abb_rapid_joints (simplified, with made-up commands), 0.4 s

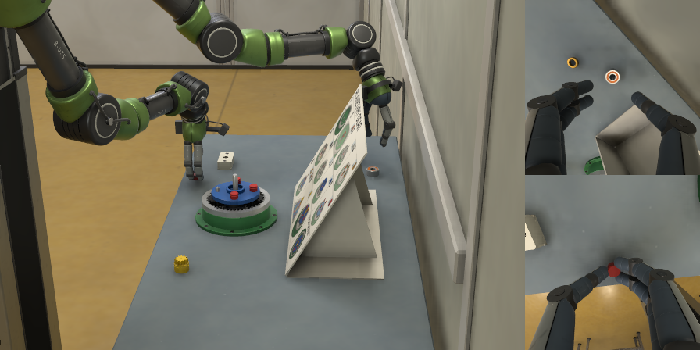R joints -70 21 68 18 -56 149, 255 319 26, 0 -5 -100, 8 -100 5, 7, tips 0 -13 145, 12 11 146, -12 10 146. L joints 24 38 53 38 -79 104, 680 418 103, 0 0 -100, 67 -74 0, 51, tips 0 35 145, 12 -34 146, -12 -33 147. Torso joints 713. Base. Camera 748 -1570 852, -16 91 -39, 99 16 -2
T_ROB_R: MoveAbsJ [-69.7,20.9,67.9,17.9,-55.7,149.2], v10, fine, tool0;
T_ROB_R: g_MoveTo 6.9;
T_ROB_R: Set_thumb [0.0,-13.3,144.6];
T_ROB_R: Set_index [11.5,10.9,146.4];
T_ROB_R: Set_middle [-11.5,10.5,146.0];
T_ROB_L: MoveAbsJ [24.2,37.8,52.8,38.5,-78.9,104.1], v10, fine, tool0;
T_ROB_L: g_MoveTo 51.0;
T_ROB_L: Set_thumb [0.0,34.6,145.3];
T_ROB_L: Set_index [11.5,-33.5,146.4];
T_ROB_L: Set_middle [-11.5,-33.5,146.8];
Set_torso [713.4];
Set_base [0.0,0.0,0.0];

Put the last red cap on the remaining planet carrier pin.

T_ROB_R: MoveAbsJ [-67.7,18.0,78.1,17.3,-63.5,150.3], v150, fine, tool0;
T_ROB_R: g_MoveTo 0.0;
T_ROB_R: Set_thumb [0.0,-2.2,139.5];
T_ROB_R: Set_index [11.5,0.9,142.5];
T_ROB_R: Set_middle [-11.5,1.9,142.6];
T_ROB_L: g_MoveTo 51.5;
T_ROB_L: Set_thumb [0.0,34.2,145.3];
T_ROB_L: Set_index [11.5,-33.8,146.4];
T_ROB_L: Set_middle [-11.5,-33.8,146.8];
Set_base [0.1,0.1,0.0];
